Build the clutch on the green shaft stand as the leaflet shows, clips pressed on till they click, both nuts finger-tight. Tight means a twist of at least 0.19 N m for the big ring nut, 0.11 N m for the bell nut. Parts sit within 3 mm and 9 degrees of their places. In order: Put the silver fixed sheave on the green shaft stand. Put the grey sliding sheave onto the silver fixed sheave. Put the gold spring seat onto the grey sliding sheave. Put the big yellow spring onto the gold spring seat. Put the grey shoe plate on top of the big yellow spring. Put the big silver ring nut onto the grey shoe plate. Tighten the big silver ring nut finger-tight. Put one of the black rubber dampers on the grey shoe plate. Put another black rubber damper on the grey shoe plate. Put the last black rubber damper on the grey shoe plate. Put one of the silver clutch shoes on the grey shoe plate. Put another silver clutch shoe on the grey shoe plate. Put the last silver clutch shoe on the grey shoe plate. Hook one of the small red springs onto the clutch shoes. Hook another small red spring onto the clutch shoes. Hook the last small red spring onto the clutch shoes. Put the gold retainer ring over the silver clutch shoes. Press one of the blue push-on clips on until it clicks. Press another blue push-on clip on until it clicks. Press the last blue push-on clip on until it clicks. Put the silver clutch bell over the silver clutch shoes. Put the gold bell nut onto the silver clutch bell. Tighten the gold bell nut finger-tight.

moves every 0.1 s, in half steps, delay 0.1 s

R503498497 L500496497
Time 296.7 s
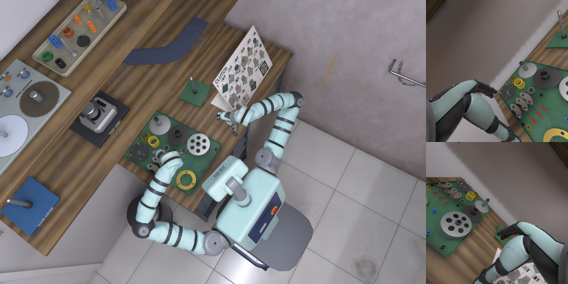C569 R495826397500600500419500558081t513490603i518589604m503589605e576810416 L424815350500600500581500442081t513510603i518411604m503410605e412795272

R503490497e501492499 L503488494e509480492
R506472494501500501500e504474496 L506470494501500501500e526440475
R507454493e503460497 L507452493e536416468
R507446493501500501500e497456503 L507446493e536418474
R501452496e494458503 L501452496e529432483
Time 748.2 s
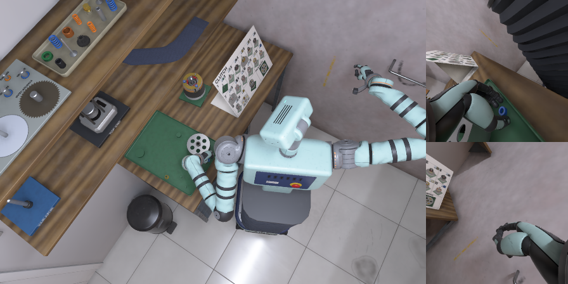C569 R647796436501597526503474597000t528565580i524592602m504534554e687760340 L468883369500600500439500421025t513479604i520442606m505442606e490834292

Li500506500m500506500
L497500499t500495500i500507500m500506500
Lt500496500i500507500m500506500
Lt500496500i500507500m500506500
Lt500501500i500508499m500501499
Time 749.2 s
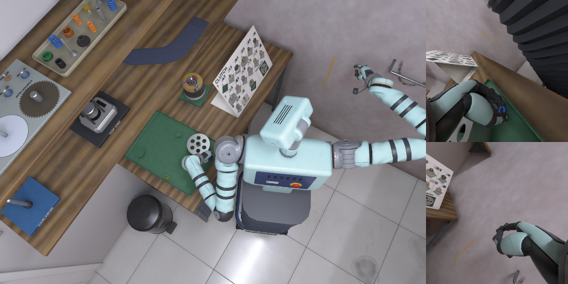C569 R647796436501597526503474597000t528565580i524592602m504534554e687760340 L467883369500600500439500421010t513473605i520451606m505450605e490834292

hold
L498496501
L498476501
L497454502
L498446511
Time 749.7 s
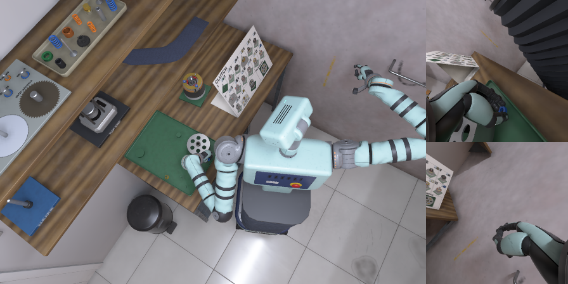C569 R647796436501597526503474597000t528565580i524592602m504534554e687760340 L467878369500600500439500421009t513473605i520452606m505451605e487831290

L497446524e458490502
L492452549e433504523
L488456575e410518546
L484462595e397524569
L482464603e398522585
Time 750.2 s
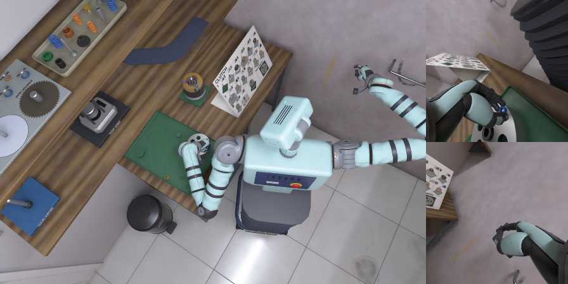C569 R647796436501597526503474596000t528565580i524592602m504534554e687760340 L465866385500600500439500421009t513473605i520452606m505451606e466833299

L483466605e405518595
L485466604e416512602
L487466603e426504605
L484464602e437498607
L484466602e447494608
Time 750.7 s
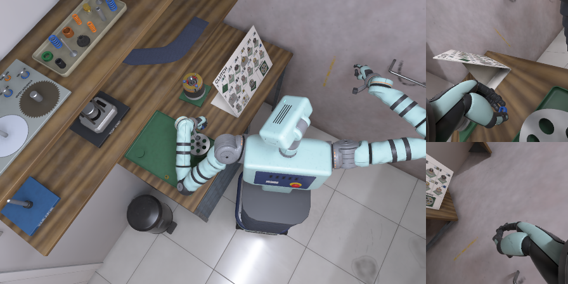C569 R647796436501597526503474597000t528565580i524592602m504534554e687760340 L461857413500600499439499421009t513473605i520452606m505451606e443835328

L485466604e457488608
L485466604e467484606
L484464602e476482605
L486464601e485480604
L486466601e494478603
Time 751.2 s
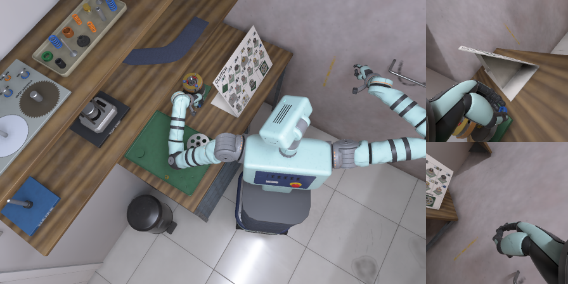C569 R647797436501597526503474597000t528565580i524592602m504534554e687760340 L457848442500600499439499421009t513473605i520452606m505451606e435829358

L486466601e501474603
L486466601e510474602
L486466601e517472602
L487466603e526468600
L486468601e533466600
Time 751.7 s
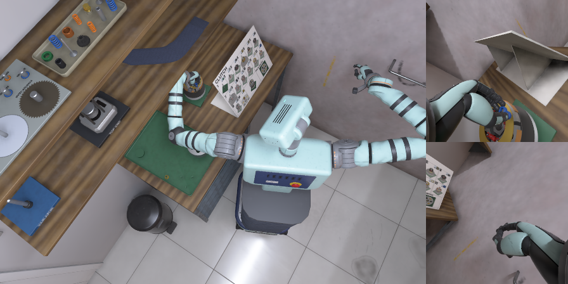C569 R647796436501597526503474597000t528565580i524592602m504534554e687760340 L453839471500600499439499421009t513473605i520452606m505451606e438820386

L488472594503500501500e541466593
L494498567
L497526536
L499544513
L501546502
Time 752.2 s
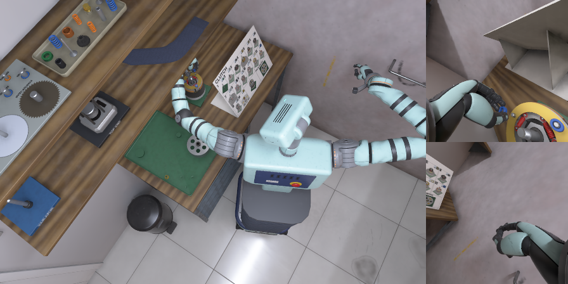C569 R647796436501597526503474597000t528565580i524592602m504534554e687759340 L451841487501600500439500421009t513473605i520452606m505451606e446817401

L502528496
L501508497
hold
hold
L503500498
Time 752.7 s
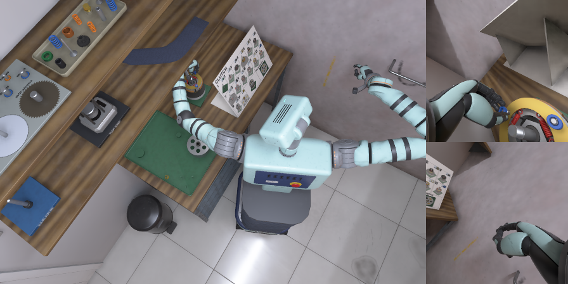C569 R647796436501597526503474597000t528565580i524592602m504534554e687759340 L451845487500600500439500421009t513473605i520452606m505451606e446819400

L505500497
hold
L501498497
L501502497
L501506497
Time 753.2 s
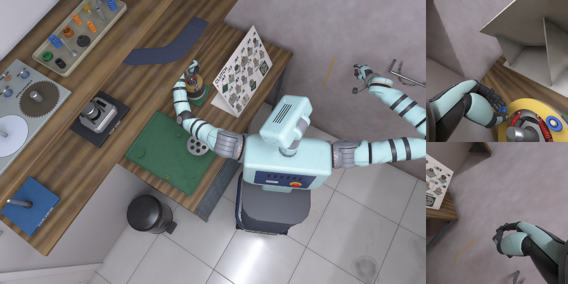C569 R647796436501597526503474597000t528565580i524592602m504534554e687759340 L452846486500600500439500421009t513473605i520452606m505451606e447819400

hold
hold
L501494497
L501488497
Lt502494499
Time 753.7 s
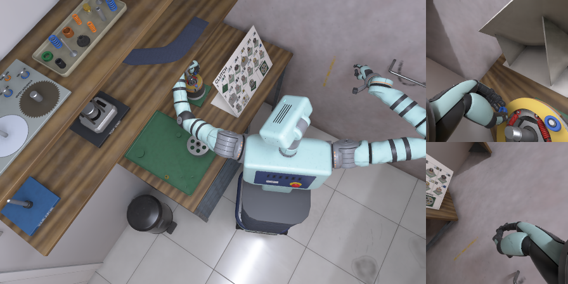C569 R647796436501597526503474597000t528565580i524592602m504534554e687759340 L452846486500600500439500421009t513473604i520452606m505450606e446819400

hold
Lm500503499
hold
hold
L502496499
L503498501501500502500
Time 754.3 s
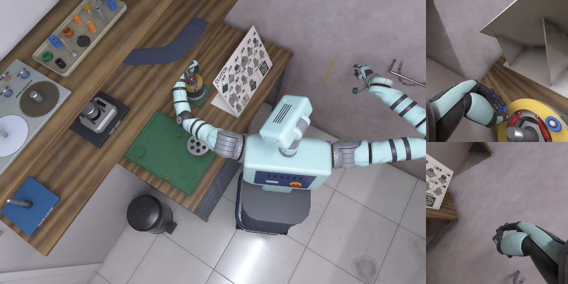C569 R647796436501597526503474597000t528565580i524592602m504534554e687759340 L452845486500600500439500421009t514473605i520452606m505451606e446819400

L502498499
hold
L501500497
L501504497
L501504497
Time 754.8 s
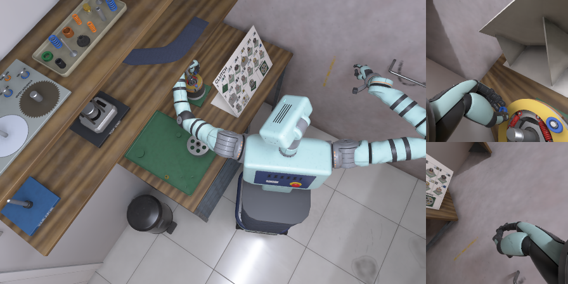C569 R647796436501597526503474597000t528565580i524592602m504534554e687759340 L452846487500600500439500421009t514473605i520452606m505451606e446819400

hold
Lt500494498
Lt500493498
hold
L499494498
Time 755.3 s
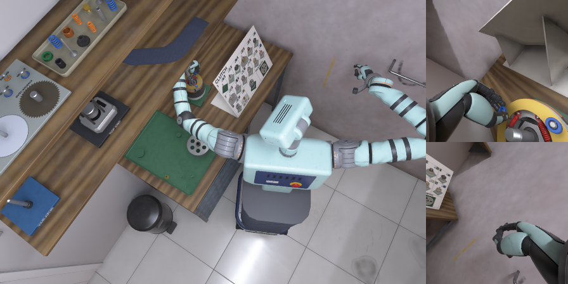C569 R647796436501597526503474597000t528565580i524592602m504534554e687759340 L452846486500600501439500421009t513473605i520452606m505451606e447819400

L499488498
hold
hold
hold
L499496496
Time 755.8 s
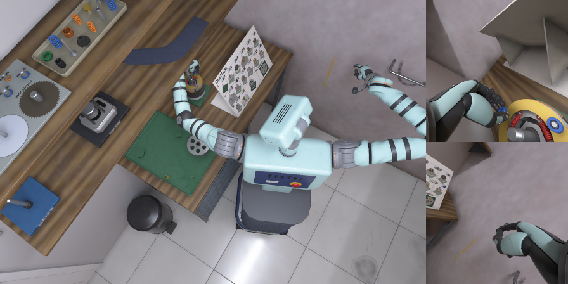C569 R647796436501597526503474597000t528565580i524592602m504534554e687759340 L452845487500600500439500421009t513473605i520452606m505450606e446819400

L498496494
L499498496497500499500
hold
L499502498500500500500
L499504498
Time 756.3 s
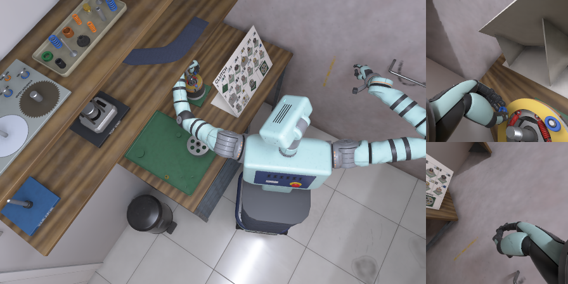C569 R647796436501597526503474597000t528565580i524592602m504534554e687759340 L452846486500600499439499421009t513473605i520452606m505450606e446819400

L501502497
hold
hold
L501490497
L501486497
hold
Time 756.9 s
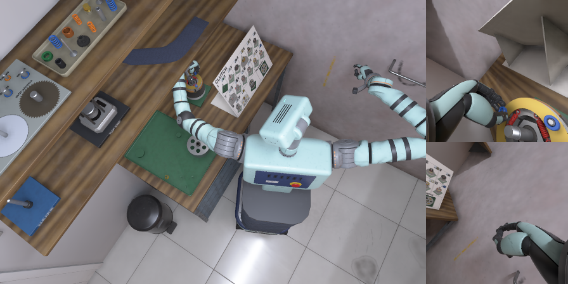C569 R647796436501597526503474597000t528565580i524592602m504534554e687759340 L452845486500600499439499421009t513473605i520452606m505450606e446819400

L502494499
hold
L499496498
hold
L498498497
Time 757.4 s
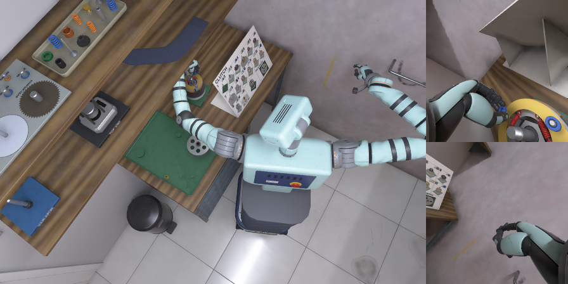C569 R647796436501597526503474597000t528565580i524592602m504534554e687759340 L452845486500600499439499421009t513473605i520452606m505450606e446819400

L498500497
L499500496503500501500
L501498497
L501502497500500500500
L501506497
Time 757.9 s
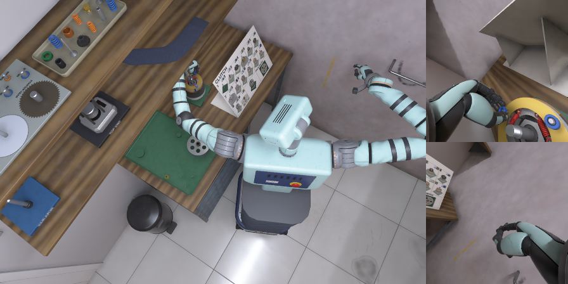C569 R647796436501597526503474597000t528565580i524592602m504534554e687759340 L451845486500600501439500421009t513473605i520452606m505450606e446819399

hold
hold
hold
L499500498t500490497m500505498
L499502498t500483494i498508497m499508497
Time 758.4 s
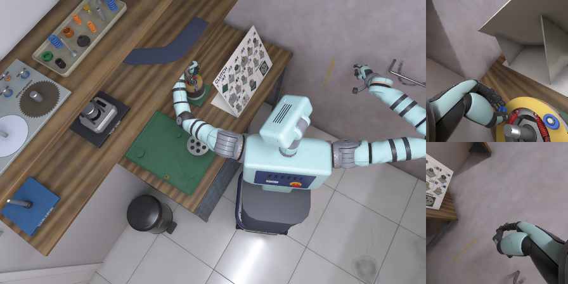C569 R647796436501597526503474597000t528565580i524592602m504534554e687759340 L451847486500600500439500421009t513473605i520452606m506450606e446820399

L501504497t502476489i497512495m499512494
L501506497t502475489m499513494
L499506498i497512495
L499506498t502477490
L501506497i498513495
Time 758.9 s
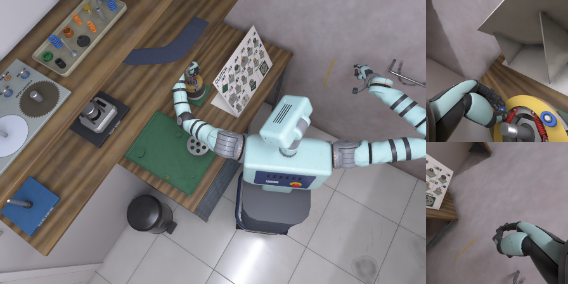C569 R647796436501597526503474597000t528565580i524592602m504534554e687759340 L451848486500600500439500421002t513468603i519454605m505452605e446820399

hold
L499504498
hold
hold
L499500498t502480492i497508497m500510495
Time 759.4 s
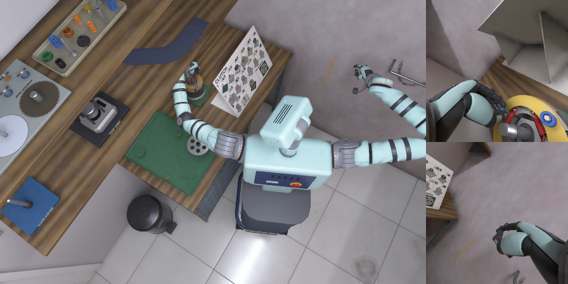C569 R647796436501597526503474597000t528565580i524592602m504534554e687760340 L451848486500600501439500421004t513470604i521455605m505451605e447820399

L499496498t501484494i497506498m500509496
L499492498t501487496i497506498m500508497
L501490497t500489496i498505498m499507497
Lt500490497
Lt500491497i499504498m500506497
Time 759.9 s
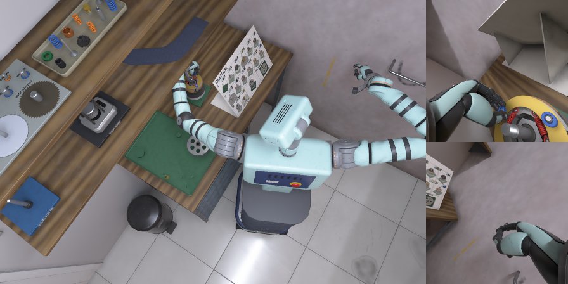C569 R647796436501597526503474597000t528565580i524592602m504534554e687759340 L451848486500600500439500421007t513471604i521453606m505450606e446820399

Lt500492498i499504499
hold
L500496500t500494498i499503499m500504498
Lt500498499i500501499m500501499
L501498497t500500499i500499500m500499500
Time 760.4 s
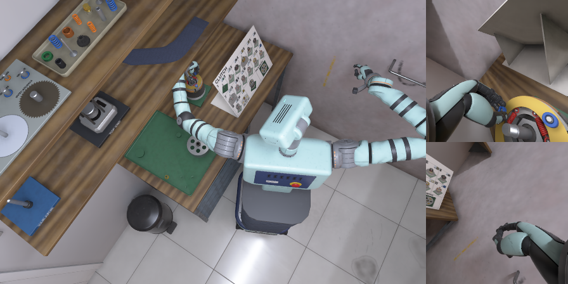C569 R647796436501597526503474597000t528565580i524592602m504534554e687759340 L451847486500600500439500421006t513471604i521454605m506451605e446820399

Lt500502500i500497500
Lt500502500i500497500m500497500
Lt500503500i500497500m500497500
Lt500504500i500496500m499496500
hold
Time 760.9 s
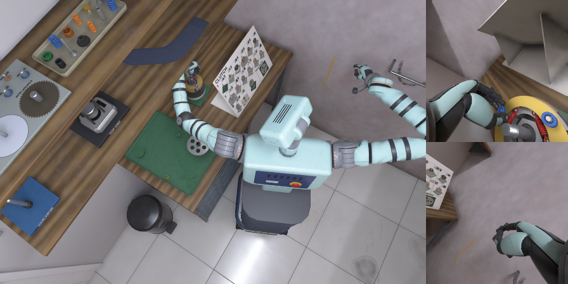C569 R647796436501597526503474597000t528565580i524592602m504534554e687759340 L451847486500600500439500421015t512475604i521449606m506446606e446820399

Lt500500501i500497500m500499500
Li499498500
Li499499500m500501499
L499490498
L500484500t500496500i500504500m500504500
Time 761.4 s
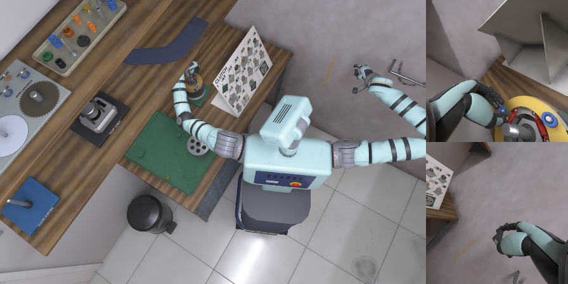C569 R647796436501597526503474597000t528565580i524592602m504534554e687759340 L451847486500600500439500421017t512475605i520446606m505446605e446820399

L502486499t500493500i500506500m500505500
Li500506500m500505500
Lt500493500i500506500m500506500
Lt500493500i500506500m500505500
Li500506500m500505500
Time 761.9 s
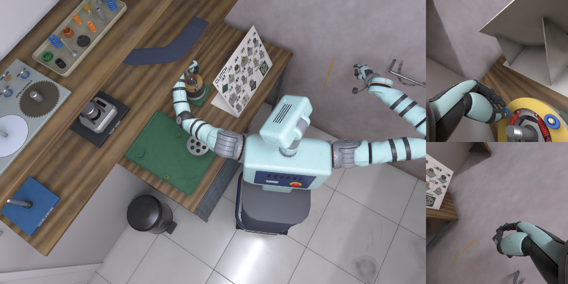C569 R647796436501597526503474597000t528565580i524592602m504534554e687759340 L451846486500600500439500421000t512466605i520454606m505453606e446819400

Lt500496499i500503499m500501499
Lt501492497i499505498m500504498
Lt501490496i498506498m500505498
Lt503481491i497508496m499509496
Lt503483493i498506497m499507497
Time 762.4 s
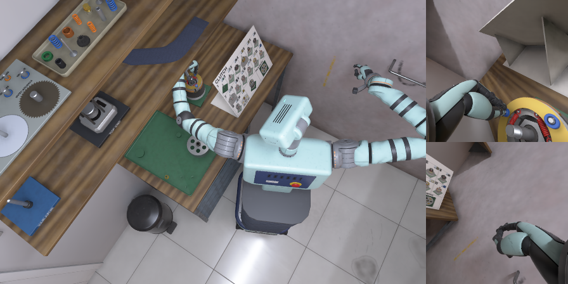C569 R647796436501597526503474597000t528565580i524592602m504534554e687759340 L451846486500600500439500421000t512462604i519459605m505457605e446819400

Lt503483492i498508496m499508496
Lt504478489i497511495m499511494
Lt504480489m500510494
L498496497t502489495i499505497m499505497
Lt501501499i503500499m498499499
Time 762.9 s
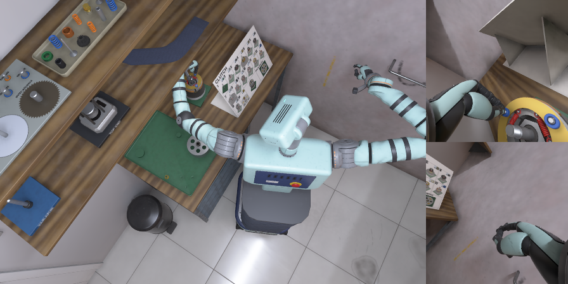C569 R647796436501597526503474597000t528565580i524592602m504534554e687759340 L451846486500600500439500421000t511463604i516457605m507457604e446819399

Lt501506500i504495500m499496500
L501500497t501507501m500496501
L501502497
L501504497
L501506497
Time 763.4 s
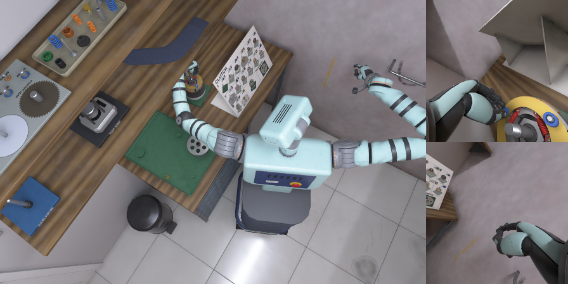C569 R647796436501597526503474597000t528565580i524592602m504534554e687759340 L451846486500600500439500421003t513468604i520453605m505453605e446819399

L501508497
L501512497
L499514498
L498512497m500498502
hold
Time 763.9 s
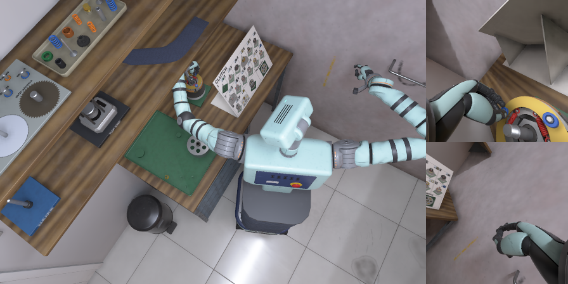C569 R647797436501597526503474597000t528565580i524592602m504534554e687760340 L451847486499600501439500421003t513469605i520453605m505454604e446820399

hold
L498504497m501497503
L499496498t500504500i500497500m501494503
Lt500508500i500493500m501489503
L499498498m500487502
Lt500504500m500487502
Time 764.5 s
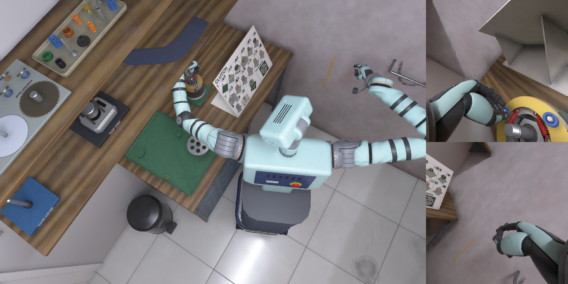C569 R647796436501597526503474597000t528565580i524592602m504534554e687760340 L451846486500600500439500421011t512473605i520449605m506450605e446819399

Lm500496500
Lm500503499
hold
L501502497m500504499
L501508497t500497500i500502500m500504499
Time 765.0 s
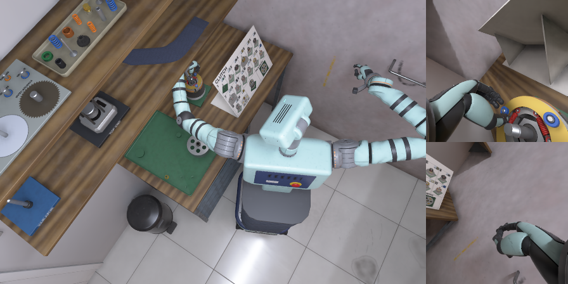C569 R647796436501597526503474597000t528565580i524592602m504534554e687759340 L451847486500600500439500421018t513476605i520446605m506444606e446819399

L502506499t500495500i500505500m500506499
Lt500495500m500506500
Lt500499500i500505500m500505500
Lt500498500i500502500m500501500
Lt501494498m499501499
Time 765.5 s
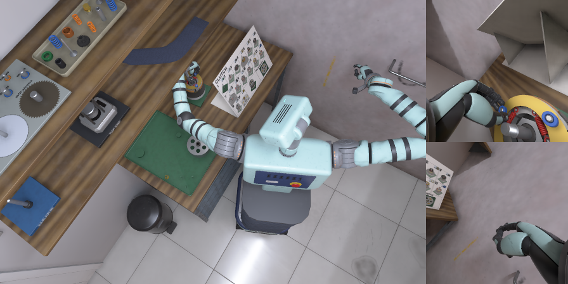C569 R647796436501597526503474597000t528565580i524592602m504534554e687759340 L451848486500600500439500421011t513474605i520450606m506450606e446820399

Lt501492498i499502499m499502499
Lt501491498i499503499m500503499
hold
Lt500493498
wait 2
L501494497
L501490497
hold
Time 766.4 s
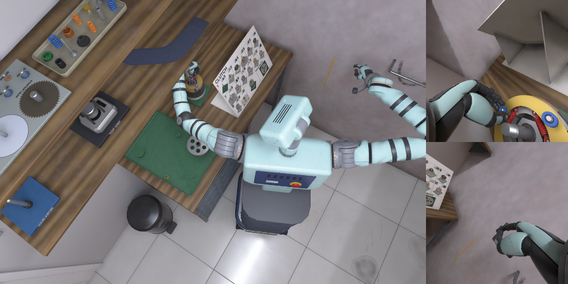C569 R647796436501597526503474597000t528565580i524592602m504534554e687759340 L451848486500600500439500421010t513472605i520450606m506450606e446820399

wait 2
Lt500496499i500502499m500502499
Lt500501500i500501500m500501500
Li500499500m500499500
Lt500501500i500498500m500498500
Lt500502500i500497500m500497500
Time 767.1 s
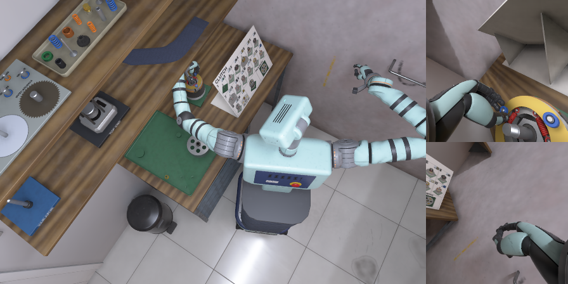C569 R647796436501597526503474597000t528565580i524592602m504534554e687759340 L451847486500600500439500421012t513474605i520449606m506449606e446819399

Lt500503500i500497500m500497500
Lt500503500i500496500m500495500
hold
Lm500498500
hold
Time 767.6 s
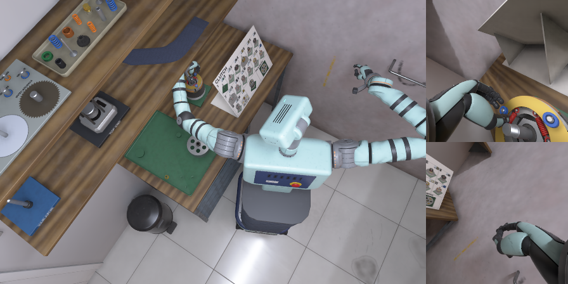C569 R647796436501597526503474597000t528565580i524592602m504534554e687759340 L451847486500600500439500421021t512477605i520444606m506444606e446820399

L501480497
L499454498
L499434498
L501428497
L501444497
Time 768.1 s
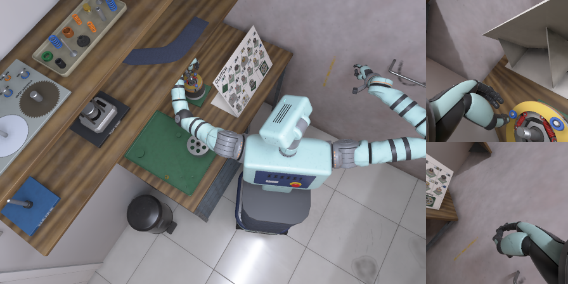C569 R647796436501597526503474597000t528565580i524592602m504534554e687759340 L451835486500600500439500421021t513477605i520444606m506444606e444814401

hold
L501492497
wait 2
Lt500501500i500499500m499501499
Lt500508501i499491502m499508494
Lt500520501i498479501m499518480
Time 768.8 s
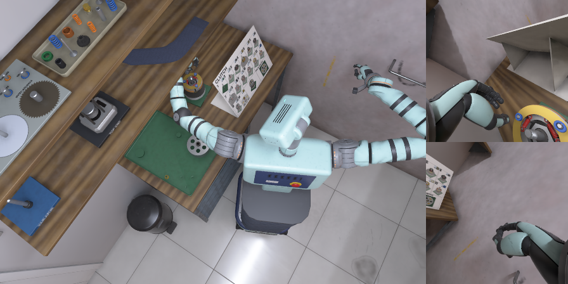C569 R647796436501597526503474597000t528565580i524592602m504534554e687759340 L451832486500600500439500421021t512478605i520443606m505445605e443812401

Lt500528499i495473499m500518466
Lt501526497i496476496m501510469
Li495486496m501501479
Lt500508498m500500490
Lm500500494
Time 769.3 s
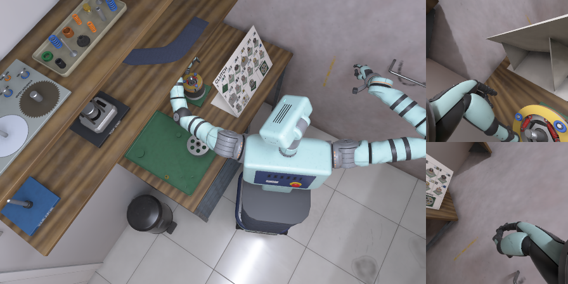C569 R647796436501597526503474597000t528565580i524592602m504534554e687759340 L451832486500600500439500421058t513509603i514414605m505463566e443812401

Li499497499
Lm500500499
Lt500498501i499501500
L501502483t500490501i500507501e499514488
L503510457502502499500i500510501
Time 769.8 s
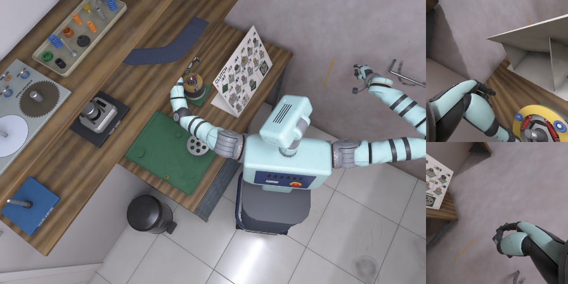C569 R647796436501597526503474597000t528565580i524592602m504534554e687759340 L451833486500600500439500421059t512510603i513414605m505463563e443814400

L502518431503506498500i500506500
L503524411502508496500t500499500i500501500
L504528401502508496500t500491501i500508501m500500499
L506530400502508496500t500498500i500501500m500500499e481538410
L507530402501508494500m500500499e491538410
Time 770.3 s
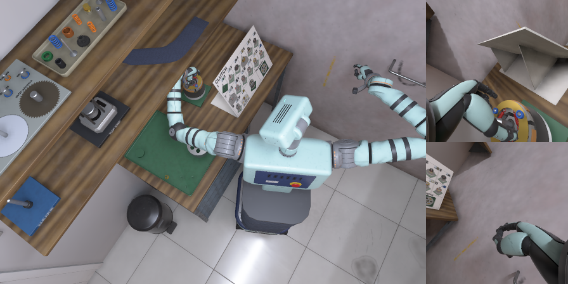C569 R647796436501597526503474597000t528565580i524592602m504534554e687759340 L452839465501600504435503424041t513498605i513425606m505463562e436824377

L507530402499508496500m500500501e494532408
L504530401501508497500m500500501e500528406
L504530401502510496500e507526406
L506530400501510494500e514524406
L506530400499508496500e520522405
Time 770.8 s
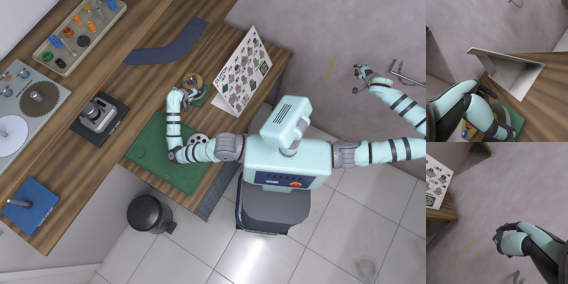C569 R647796436501597526503474597000t528565580i524592602m504534554e687760340 L453848438505600506430508429043t513499604i513422605m505463563e437832351

L507530402501508497500e526518406
L507532402502508496500e533514406
L504532401502508496500e539510407
L504530401499510496500e544508411
L506530400499510496500
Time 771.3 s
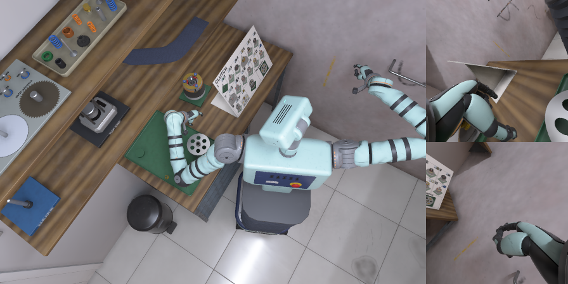C569 R647796436501597526503474597000t528565580i524592602m504534554e687760340 L454857412508599508425511435043t513499604i513422605m505463563e447836325

L506530400502508496500
L504534416501506497500
L504538437501506497500
L502528463e532506476
L500512486e514506493
